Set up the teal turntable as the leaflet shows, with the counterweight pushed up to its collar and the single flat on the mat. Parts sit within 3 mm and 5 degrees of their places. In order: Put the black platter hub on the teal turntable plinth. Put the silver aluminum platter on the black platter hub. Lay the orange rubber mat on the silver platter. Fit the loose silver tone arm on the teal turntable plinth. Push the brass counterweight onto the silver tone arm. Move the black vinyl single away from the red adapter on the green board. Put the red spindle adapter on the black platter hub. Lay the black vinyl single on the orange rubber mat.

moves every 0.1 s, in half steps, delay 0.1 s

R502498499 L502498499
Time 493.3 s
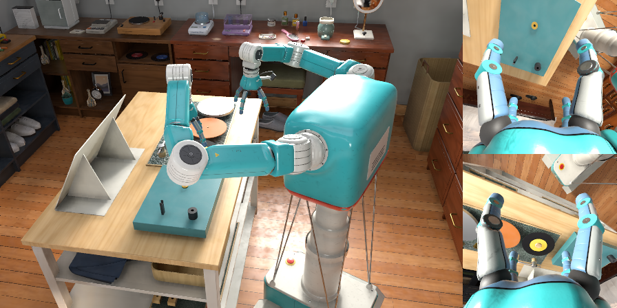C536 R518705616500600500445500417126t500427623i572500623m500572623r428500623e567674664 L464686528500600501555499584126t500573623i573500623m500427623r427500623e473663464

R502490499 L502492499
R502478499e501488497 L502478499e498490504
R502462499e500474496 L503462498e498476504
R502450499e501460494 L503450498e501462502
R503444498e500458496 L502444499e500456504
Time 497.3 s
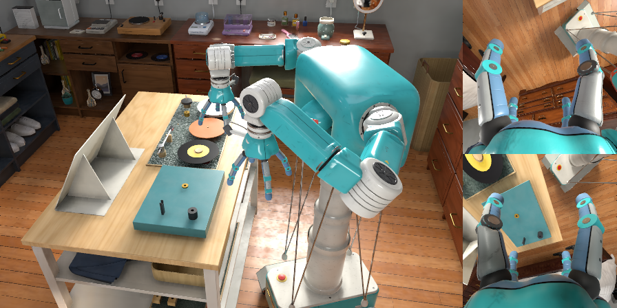C536 R493681536500600500533500406126t500427623i572500623m500572623r428500623e488653607 L530662440499600500466499594126t500573623i573500623m500427623r427500623e581641410

R502498499 B503541583
B504544570
B504547559
B503550559
B502552558
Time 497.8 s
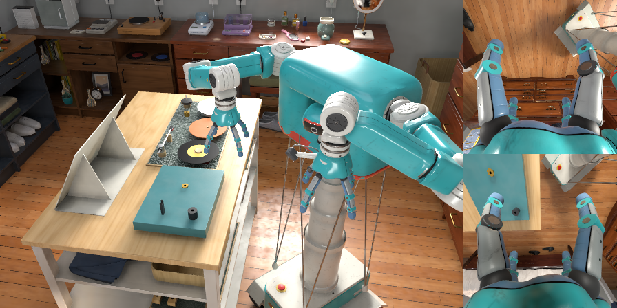C536 R499681505500600500563500422126t500427623i572500623m500572623r428500623e471653569 L566662426499600500437499578126t500573623i573500623m500427623r427500623e627641415

B501555555
B501558554
B501560551
B500563549
B500565545
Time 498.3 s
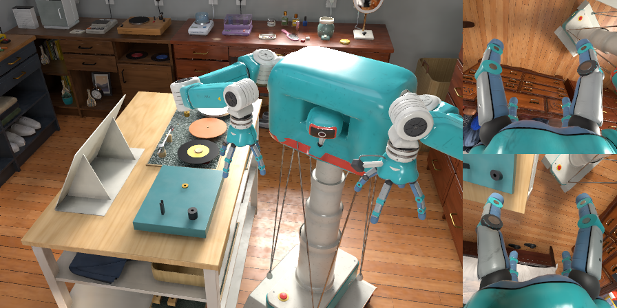C536 R510681483500600500580500440126t500427623i572500623m500572623r428500623e467653535 L595662424499600500420499560126t500573623i573500623m500427623r427500623e659641430

B500567541
B499570537
B499572533
B499574528
B499576523
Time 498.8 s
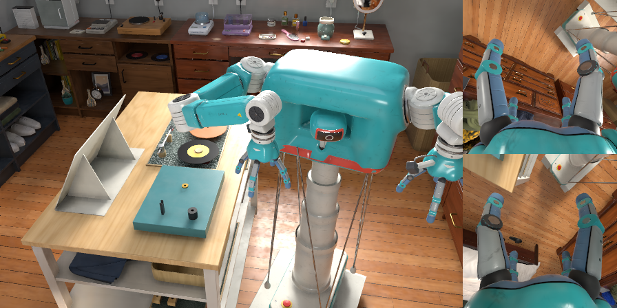C536 R525681466500600500592500460126t500427623i572500623m500572623r428500623e470653508 L620662427499600500408499540126t500573623i573500623m500427623r427500623e680641447

L500498500 B498578519
B497579513
L498496501 B497581509
B497582510
B497583501
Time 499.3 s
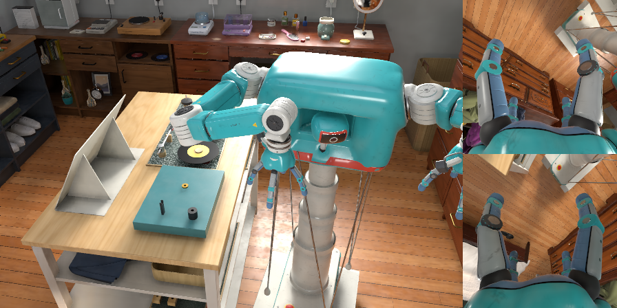C536 R532681459500600500595500470126t500427623i572500623m500572623r428500623e474653493 L631662430499600499405500530126t500573623i573500623m500427623r427500623e690641457

B497584492
B496584491
B492584490
B480583493
B465580507
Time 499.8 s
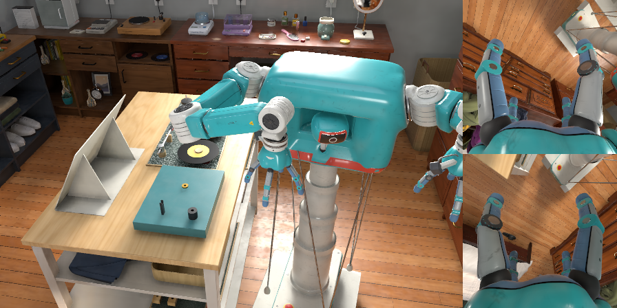C536 R527681463500600501593500464126t500427623i572500623m500572623r428500623e472653502 L624662429500600500407500536126t500573623i573500623m500427623r427500623e685641453

B454579501
B445577495
R498496504 B438575490
R498498501 L498498501 B434573487
B434571487
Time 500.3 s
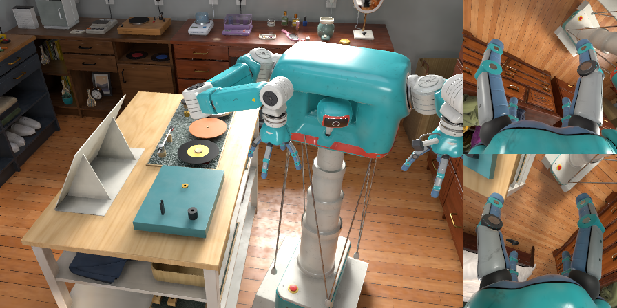C536 R531681496500600500589500454126t500427623i572500623m500572623r428500623e480653540 L624662451499600500411499546126t500573623i573500623m500427623r427500623e687641468

B439568490
B447566494
B458564500
B473564508
hold
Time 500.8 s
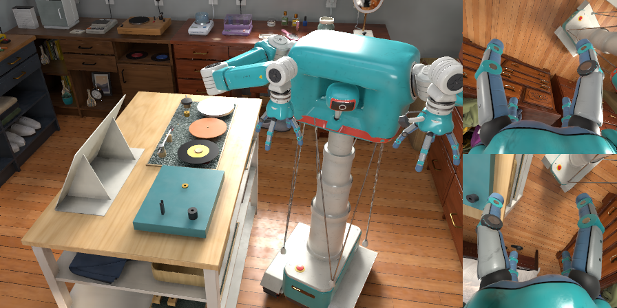C536 R537680523500600500584500446126t500427623i572500623m500572623r428500623e489653570 L626662471499600499415500553126t500573623i573500623m500427623r427500623e689641481

hold
hold
hold
hold
hold
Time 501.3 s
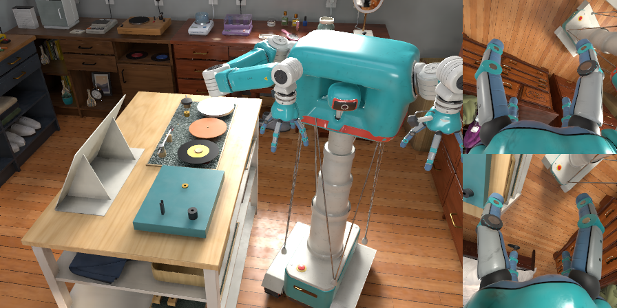C536 R540681520500600500587500450126t500427623i572500623m500572623r428500623e491653565 L631662471499600500413499549126t500573623i573500623m500427623r427500623e694641485

R500498500
hold
hold
hold
B501500497
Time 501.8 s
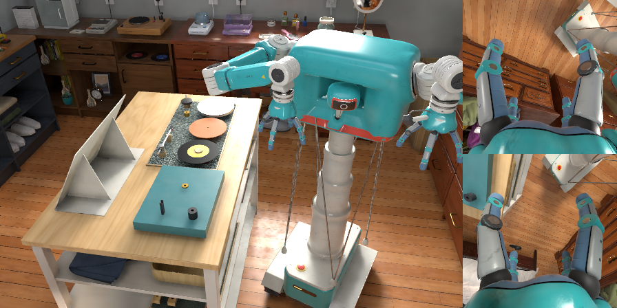C536 R539681520500600500586500449126t500427623i572500623m500572623r428500623e490653567 L630662470499600500414499550126t500573623i573500623m500427623r427500623e692641484

B502500483
B503500474
L497498499 B503500462
R506494506 B506499440
R496498505 B508497430
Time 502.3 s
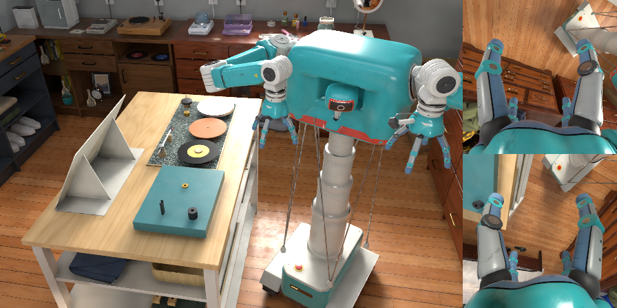C536 R530680526499600500580501439126t500427623i572500623m500572623r428500623e486653578 L614662466499600500420499560126t500573623i573500623m500427623r427500623e677641471

L492498498 B509495427
B510493429
B511490442
R501496502 B509488458
L500498500 B506486475
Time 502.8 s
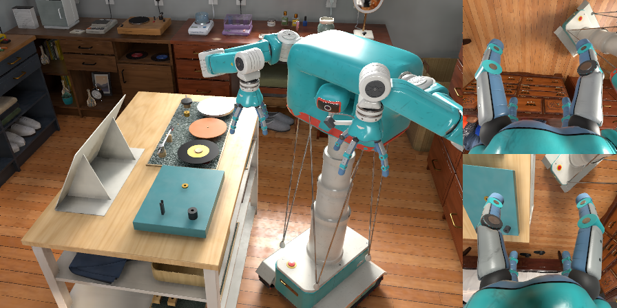C536 R512681542500600500562500421126t500427623i572500623m500572623r428500623e484654603 L577662462500600500438500578126t500573623i573500623m500427623r427500623e642641452

L508496502 B504484487
R508494502 L512494504
hold
hold
L498498501
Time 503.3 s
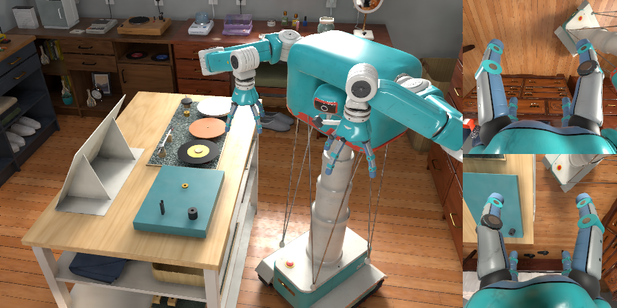C536 R511681543500600500560500420126t500427623i572500623m500572623r428500623e484653605 L575662462499600500440499580126t500573623i573500623m500427623r427500623e639641450

hold
R501496502
L503496501
hold
hold
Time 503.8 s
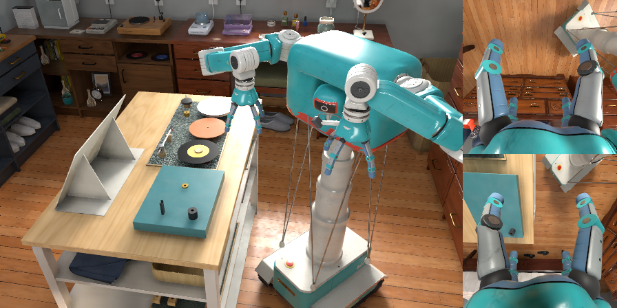C536 R511681543500600500560500420126t500427623i572500623m500572623r428500623e484653605 L575662462499600500440499580126t500573623i573500623m500427623r427500623e638641450

hold
R488494515499498503500t500507500i493500500m500493500r507500500e491486520 B500500500
R472492530496496505500t500512500i488500500m500488500r512500500e482470542
R454488544494492506500t500511500i489500500m500489500r511500500e477458567
R443486551495490508500t500509499i490500499m500490499r510500499e479454578
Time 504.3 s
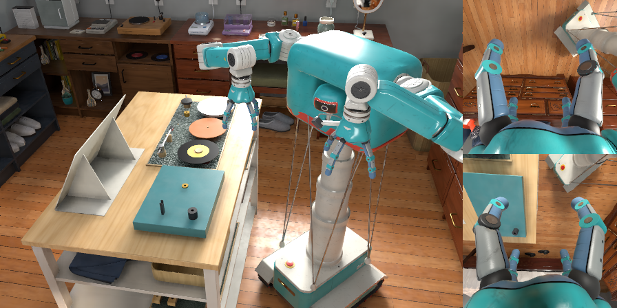C536 R505680548497600498563500422110t500438624i562500624m500562624r438500624e480648613 L575662462499600500440499580126t500573623i573500623m500427623r427500623e639641450

R429482560495490510500t500506500i490500500m500490500r510500500e484440596
R423482569493488512500t500505500i489500500m500489500r511500500e489452607
R419478577492486513500t500505500i489500500m500489500r511500500
R418480579494486513500t500506500i496500500m500496500r504500500
R414482577494486513500t500508500i496500500m500496500r504500500
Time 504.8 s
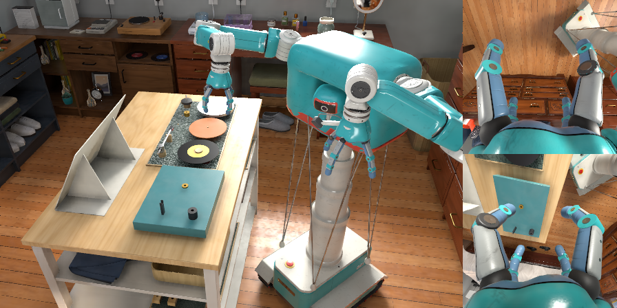C536 R483676567487599491571503430087t500447623i548500623m500548623r452500623e478639641 L575662462499600500440499580126t500573623i573500623m500427623r427500623e638641450

R411482576494486513500t500503500i499500500m500499500r501500500
R414482580495488515500t500503500i488500499m500488499r512500499
R414480580494488516500t500500499i498500500m500498500r502500500
R414478577494486516500t500504500
R414478577496486517500
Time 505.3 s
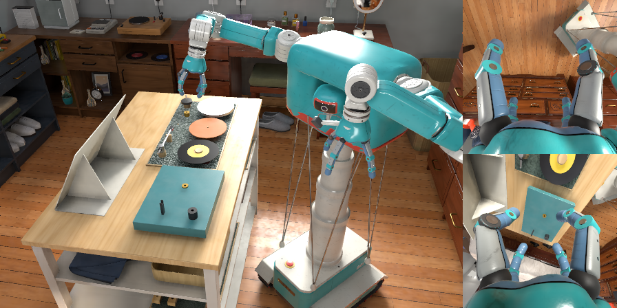C536 R456671590474595482579510440077t500453623i544500623m500544623r456500623e483639666 L575662462499600500440499580126t500573623i573500623m500427623r427500623e638641450

R414478577496488517500
R414480577495488515500
R414482577495486515500
R414484577496486517500
R414482577498488518500
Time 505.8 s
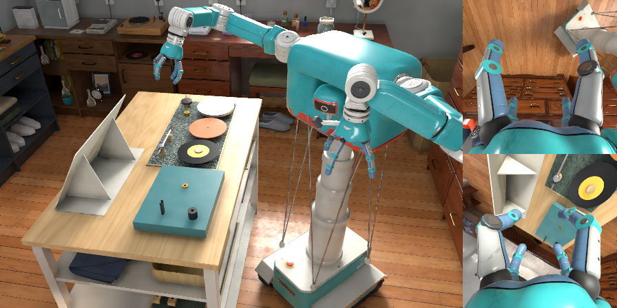C536 R432666610463589475584520450076t500455623i545500623m500545623r455500623e491638681 L575662462499600500440499580126t500573623i573500623m500427623r427500623e638641450

R414480577499488517500
R414480577498488516500
R414482580496488517500
R414484580498488518500
R415484579498490518500e493504493
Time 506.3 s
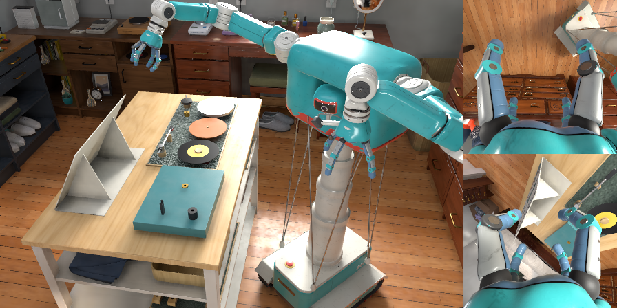C536 R407662632454582468585532459076t500455623i545500623m500545623r455500623e493638684 L575662462499600500440499580126t500573623i573500623m500427623r427500623e638641450

R423484572499490517500e487504484
R433484562500492514500
R446486552500494512500
R454488544500494512500
R467490531501496509500
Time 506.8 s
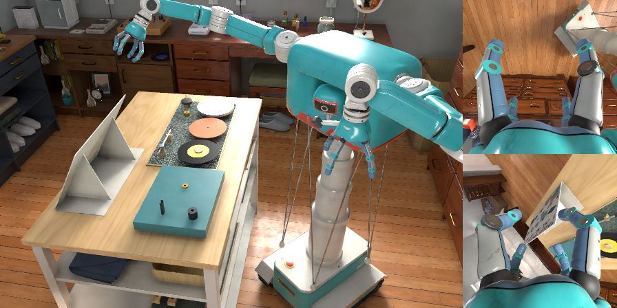C536 R391659646447576464584541464076t500455623i545500623m500545623r455500623e488640677 L575662462499600500440499580126t500573623i573500623m500427623r427500623e639641450

R480492520499498506500
R492494510
hold
hold
R501496502
hold
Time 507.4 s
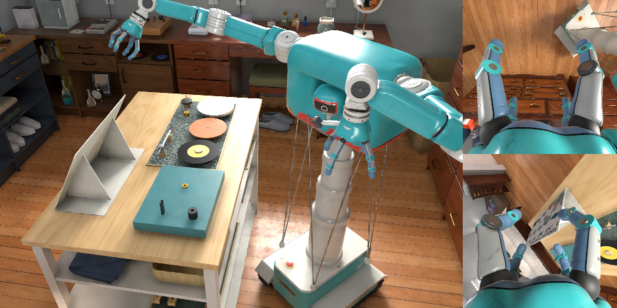C536 R389659648446575463583543465076t500455623i545500623m500545623r455500623e486641675 L575662462499600500440499580126t500573623i573500623m500427623r427500623e638641450

hold
R503502501502500499500
R504514502501500497500
R504526507501502494500
R508536512502504492500
R510546512502504489500e503524508
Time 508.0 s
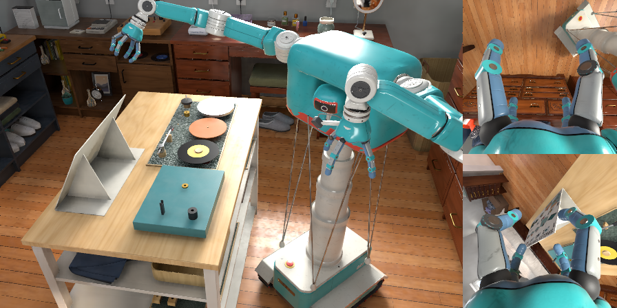C536 R390665649448578465584540464076t500455623i545500623m500545623r455500623e487642676 L575662462499600500440499580126t500573623i573500623m500427623r427500623e638641450

R514556517503504486500e503530508
R516568521504506483500e504530509
R522574526504508483500e504534517
R528578532502508482500e509538521
R532584539504508481500e510540520 Le500500500
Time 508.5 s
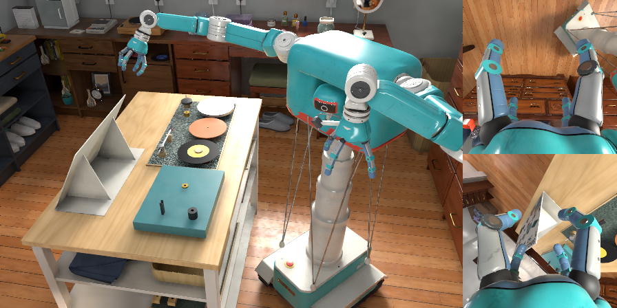C536 R395685655459586470587528460076t500455623i545500623m500545623r455500623e488652679 L575662462499600500440499580126t500573623i573500623m500427623r427500623e638641450

R535586544506510480500e513540520
R540586550506512480500e515544524
R546584556505514478500e519540526
R553582563507516478500e525538531
R557576566507516478500e528536532
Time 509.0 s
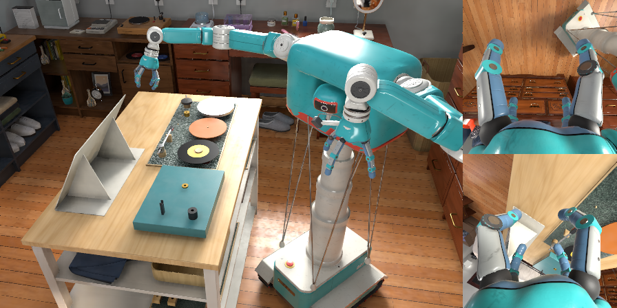C536 R408711672475595480585512449076t500455623i545500623m500545623r455500623e493663687 L575662462499600500440499580126t500573623i573500623m500427623r427500623e639641450

R557568570506516480500e530532531
R558562572507518481500e532530531
R561556572508518483500e536526534
R563548571509516485500e534518535
R560538571509516485500e534514530
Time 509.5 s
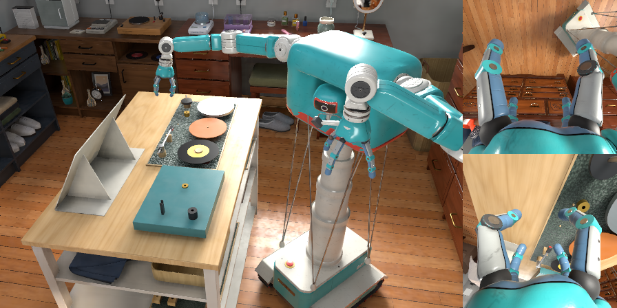C536 R423727690487599489578503437076t500455623i545500623m500545623r455500623e502670696 L575662462499600500440500580126t500573623i573500623m500427623r427500623e639641450

R557530566510516486500e532512527
R554524561508514487500e532510524
R548518555508512490500e529506522
R542514547506512491500e526504519
R535508539506510494500e518500517
